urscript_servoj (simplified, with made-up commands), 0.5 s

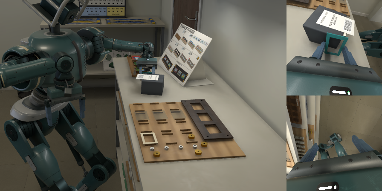R joints 116 72 -98 131 -73 97 -95, 320 -273 939, 0 0 -100, -44 -90 0, 110. L joints 108 131 -111 99 -45 87 -94, 210 485 846, 41 -73 -54, -87 -49 1, 56. Torso joints 281. Base. Camera 1120 -1107 1513, -46 80 -39, 86 51 3
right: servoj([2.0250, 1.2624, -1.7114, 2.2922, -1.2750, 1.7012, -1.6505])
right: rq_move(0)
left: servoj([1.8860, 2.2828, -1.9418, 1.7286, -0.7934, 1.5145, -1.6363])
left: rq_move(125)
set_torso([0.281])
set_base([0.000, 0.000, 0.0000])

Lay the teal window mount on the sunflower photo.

left: servoj([1.8217, 2.2859, -1.7763, 1.7398, -0.8521, 1.5805, -1.5523])
left: rq_move(146)
set_base([0.000, 0.000, -0.0002])
